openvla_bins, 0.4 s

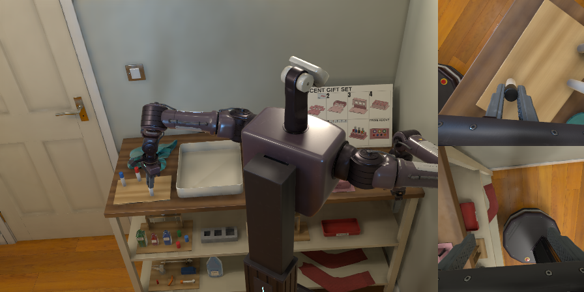R 663 201 1720, 9 77 63, 0 64 -77, 110. L -309 170 1996, -9 84 54, -51 -50 70, 18. Base. Camera 1440, -9 -77 -63

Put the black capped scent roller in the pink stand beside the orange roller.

128 128 128 128 128 128 255 127 115 119 129 132 131 22 128 128 128
